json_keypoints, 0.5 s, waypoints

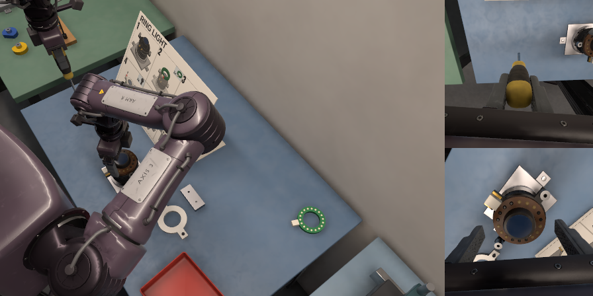R 336 75 999, 0 0 -100, 85 52 0, 100. L 384 309 1181, 0 0 -100, -35 -94 0, 28. Base. Camera 73 -474 1937, 43 32 -85, 64 -77 4
{"right": {"points": [335.9, 75.3, 1118.9, 284.5, 43.4, 999.1, 386.8, 106.4, 998.7]}, "left": {"points": [383.7, 309.4, 1300.8, 375.1, 286.5, 1180.9, 392.2, 331.8, 1180.8]}, "base": [0.0, 0.0, 0.000]}

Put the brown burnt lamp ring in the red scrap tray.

{"right": {"points": [337.0, 74.8, 1093.8, 288.5, 44.7, 973.9, 385.7, 104.5, 973.8]}, "left": {"points": [383.7, 309.9, 1301.0, 380.1, 300.2, 1181.0, 387.2, 318.9, 1181.0]}, "base": [0.0, -0.1, 0.000]}
